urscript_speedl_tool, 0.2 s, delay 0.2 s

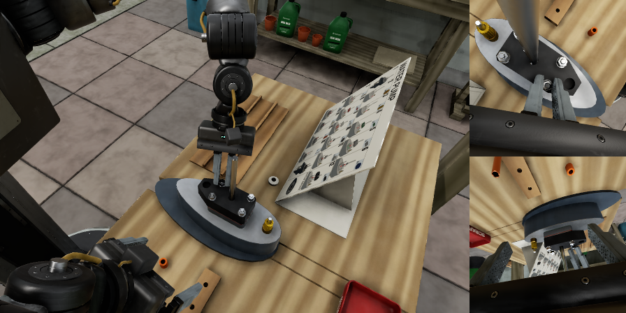R -85 476 158, 35 81 47, -80 0 60, 110. L 0 523 363, -6 90 -43, -99 0 15, 14. Base. Camera 1468, 4 77 63, 100 -5 0

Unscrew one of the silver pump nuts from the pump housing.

speedl(in_tool([0.000, 0.000, 0.000, 0.00, 0.00, 0.00]), a=5) # right
rq_move(0) # right
speedl(in_tool([0.000, 0.001, 0.000, 0.32, 0.03, -0.66]), a=5) # left
rq_move(255) # left
set_base([0.000, 0.000, 0.00])
